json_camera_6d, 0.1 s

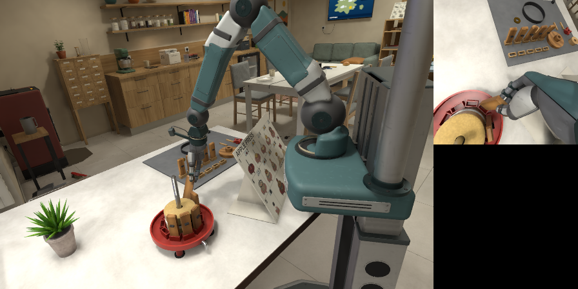R -89 123 946, -12 98 -16, 13 17 98, 8, tips 16 36 124, 24 59 125, 6 59 125. Base. Camera 656, -9 -90 -42
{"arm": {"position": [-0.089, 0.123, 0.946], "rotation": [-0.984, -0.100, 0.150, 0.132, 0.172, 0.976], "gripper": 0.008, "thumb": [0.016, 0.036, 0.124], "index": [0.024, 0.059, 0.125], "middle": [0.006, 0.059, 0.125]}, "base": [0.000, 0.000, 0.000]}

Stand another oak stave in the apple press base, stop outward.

{"arm": {"position": [-0.091, 0.127, 0.943], "rotation": [-0.986, -0.083, 0.145, 0.129, 0.177, 0.976], "gripper": 0.000, "thumb": [0.017, 0.044, 0.122], "index": [0.023, 0.055, 0.124], "middle": [0.006, 0.055, 0.124]}, "base": [0.000, 0.000, 0.000]}
